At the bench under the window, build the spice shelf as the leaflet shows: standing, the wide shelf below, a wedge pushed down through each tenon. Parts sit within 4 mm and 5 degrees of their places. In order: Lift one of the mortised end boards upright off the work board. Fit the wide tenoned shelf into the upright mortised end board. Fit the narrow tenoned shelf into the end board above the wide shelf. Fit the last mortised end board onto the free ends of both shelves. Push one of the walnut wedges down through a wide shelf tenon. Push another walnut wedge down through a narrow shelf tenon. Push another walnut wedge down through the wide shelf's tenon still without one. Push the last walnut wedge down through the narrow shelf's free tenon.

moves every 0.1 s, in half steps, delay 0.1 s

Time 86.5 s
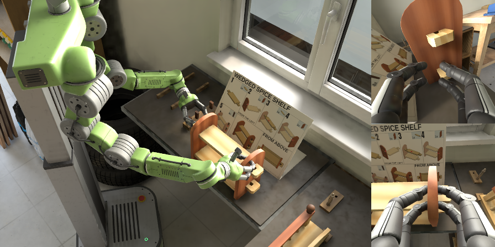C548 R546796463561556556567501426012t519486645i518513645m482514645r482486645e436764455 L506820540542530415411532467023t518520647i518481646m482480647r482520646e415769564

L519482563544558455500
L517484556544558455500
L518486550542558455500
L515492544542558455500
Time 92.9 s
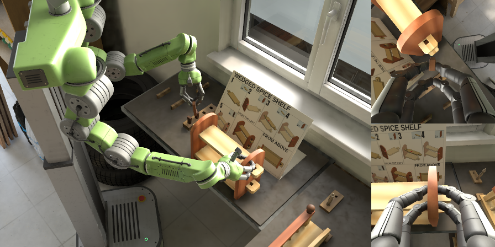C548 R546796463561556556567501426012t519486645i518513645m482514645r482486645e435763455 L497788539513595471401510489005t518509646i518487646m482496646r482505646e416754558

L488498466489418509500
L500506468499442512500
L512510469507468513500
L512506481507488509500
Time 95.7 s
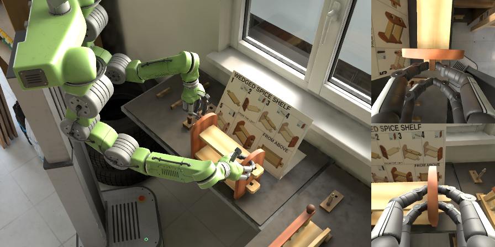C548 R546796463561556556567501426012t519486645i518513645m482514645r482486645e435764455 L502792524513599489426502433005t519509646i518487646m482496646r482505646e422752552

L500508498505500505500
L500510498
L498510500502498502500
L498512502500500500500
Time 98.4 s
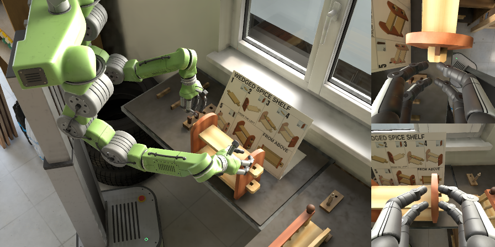C548 R542782462560558556569499427024t518480646i518519646m482520646r482481646e434760455 L499792534514598485429499429018t518515646i518482646m482490646r482512646e418755555

R466404562479478508500t500497500i500505500r500495500e518474504 L512468618478474497500t500512500m500483500r500515500e503502527
R464418582479474510500t500498500e523480507 L514470620479474493500i500494501
R459436594482470512500i500501501m500501501e527482511 L512470618481472492500t500502500i500500501
R454460603486468512500e522490515 L506470618483470488500i500502500r500502500
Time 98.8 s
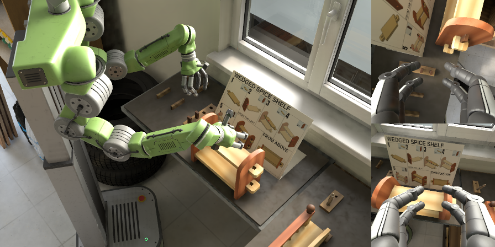C548 R534764476548569555579493440035t518475646i518526646m482525646r482474646e436755457 L502786558521594472443489418046t518529646i518468647m482471647r482529646e418754560

R453482609493468511500e516494518 L500468617484470486500
R453504611497470512500e506498521 L496470616486468482500
R453516611499472510500e498500520 L494470616488466480500
R451526609501474508500 L491472614492464479500
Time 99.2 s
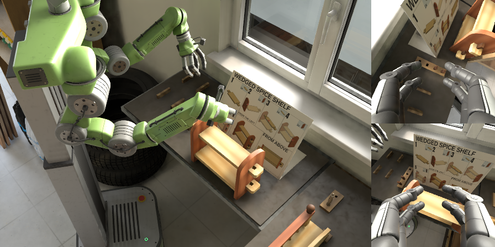C548 R525761495532575558590496456036t518474646i518526647m482526647r482474646e438753460 L503780580535588468459483410045t518530647i518469647m482470647r482530646e417753566

R449532607504476504500 L487472613494462479500
R447534605506478503500 L483472613498460480500
R446532602508480501500 L481472611502458480500
R440524600508482497500 L479474608506456483500
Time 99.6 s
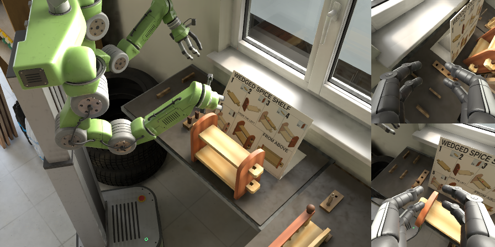C548 R515768518519575563596499472036t518474646i518526647m482526647r482474646e435756464 L501774605556579476482483403045t518530647i518470647m482470647r482530646e415754570

R437516593507486493500 L480474602510458485500
R445504574505490491500 L482480582511464489500
R456498551503494492500 L485484559509474493500
R475496525 L493492529506486497500
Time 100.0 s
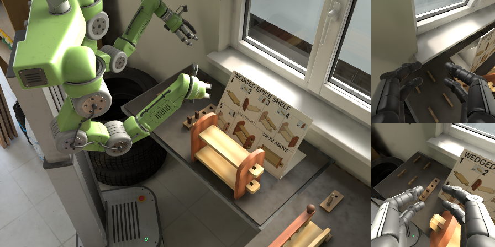C548 R502771539516571568598495482036t518474646i518526647m482526647r482474646e430759465 L496769629568573499511489401044t518530647i518470647m482470647r482530646e413756572

L499496506504494498500
R498498498 L500498496
Re502512500
R498498498500500498500
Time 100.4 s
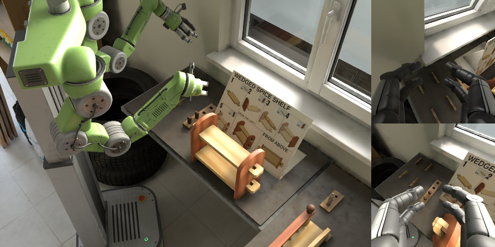C548 R500771541516571568598495482036t518474646i518526647m482526647r482474646e428760465 L496768631569572504515490402044t518530647i518470647m482470647r482530646e412757572

hold
hold
hold
hold
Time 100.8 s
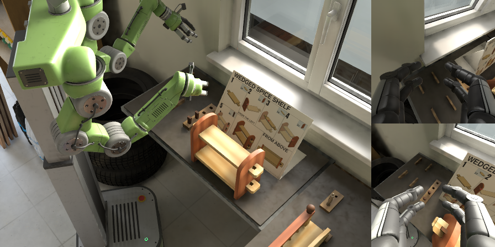C548 R500770541517571568598494482036t518474646i518526647m482526647r482474646e428760465 L496768631569572504515490402044t518530647i518470647m482470647r482530646e412757572

R498500496
L500498496
hold
hold
hold
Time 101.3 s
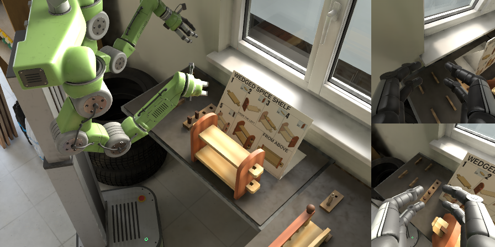C548 R500771541517571568598494482036t518474646i518526647m482526647r482474646e428760465 L496768631569572504515491402044t518530647i518470647m482470647r482530646e412757572

B501497502
B506489507
B512477514
B518465521
B523455527
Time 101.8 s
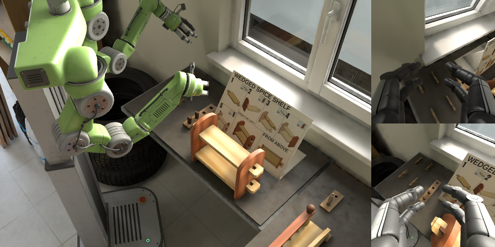C548 R500770541516571568598494484036t518474646i518526647m482526647r482474646e432760462 L496768631569572504517490402044t518530647i518470647m482470647r482530646e414757569

B527449532
B529445534
B530444535
B529447534
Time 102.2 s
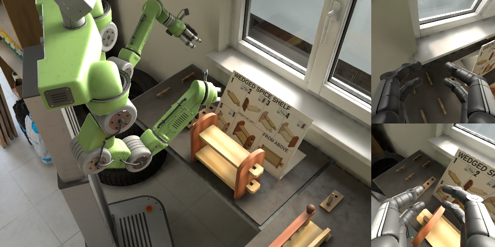C548 R514770529509571570600494493036t518474646i518526647m482526647r482474646e450760447 L500768619568572512526491404044t518530647i518470647m482470647r482530646e423757552

B526452531
B521459526
B516468519
B510480512
